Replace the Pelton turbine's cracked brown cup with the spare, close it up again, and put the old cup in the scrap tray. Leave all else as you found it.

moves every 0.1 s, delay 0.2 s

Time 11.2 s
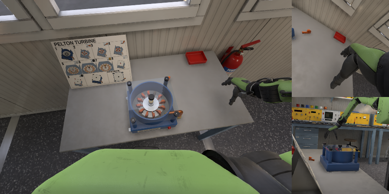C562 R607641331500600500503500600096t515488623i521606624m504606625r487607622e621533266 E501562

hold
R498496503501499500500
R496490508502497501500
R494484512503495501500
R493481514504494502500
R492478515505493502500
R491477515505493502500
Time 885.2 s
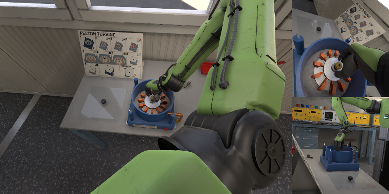C557 R509641340505600492436509576040t515519624i524574626m506574625r490540566e565530337 E463557

R501500499502484504500
R500500499504483503500
R499500499505483502500
R500501499504483501500
R500502499504483499500
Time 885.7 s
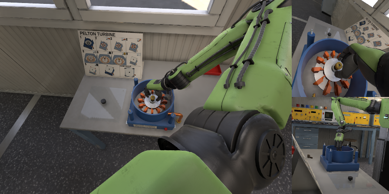C557 R509641340500600498416501554040t515519624i524574626m506574625r490540566e580537330 E463557

R499502500503483499500
R499502500500482500500
R499501500498482501500
R500500500497482501500
R501499500498483501500
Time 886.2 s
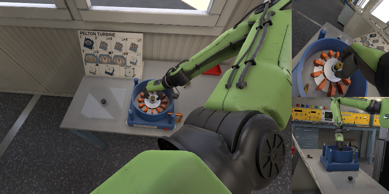C557 R509642340500600500403500524040t515519624i524574626m506574625r490540566e579536330 E463557

R501498500500483500500
R500498499502483498500
R500498499503482497500
R499498499503482498500
R499499500503483498500
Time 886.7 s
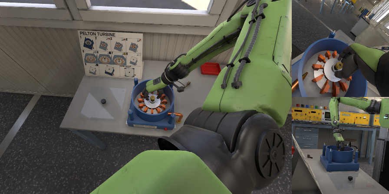C557 R510641339501600501400501492040t515519624i524574626m506574625r490540566e572532334 E463557

R500500499502484497500
R500500499502484497500
R499499500502484498500
R499499500502484498500
R500500500501484498500
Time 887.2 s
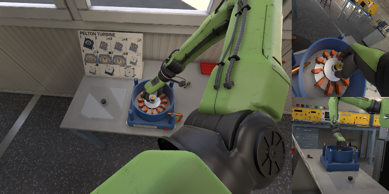C557 R510641339504600507408506462040t515519624i524574626m506574625r490540566e563527337 E463557

R500500500501485498500
R499500499500485498500
R500500500500486498500
R500500500500487499500
R500500500500487499500
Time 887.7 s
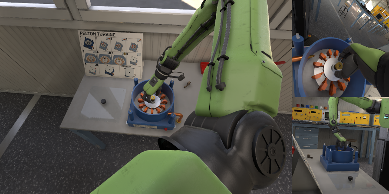C557 R510641339505599509422510438040t515519624i524574626m506574625r490540566e552525340 E463557

R500500500499490499500
hold
R500500500500499500500
hold
R500500499t500505500i500494500m500495500
